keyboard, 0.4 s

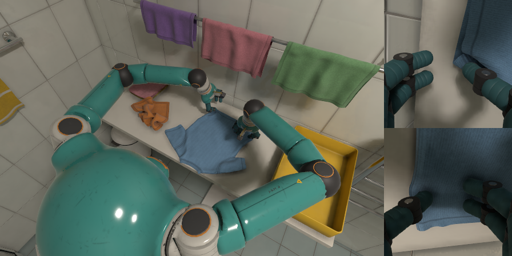R 216 788 569, 6 96 26, -85 -8 52, 30, tips 0 -24 145, 12 23 147, -12 23 146. L 97 753 718, 38 89 26, -41 41 -81, 29, tips 0 24 146, 12 -23 147, -12 -23 147. Base. Camera 1667, -2 79 61, 100 2 0

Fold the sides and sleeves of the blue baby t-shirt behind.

R> z3 thumb 0 1 1 L> d10 f20 s1 x14 thumb 0 -8 -3 index 0 5 -2 middle 0 6 -2
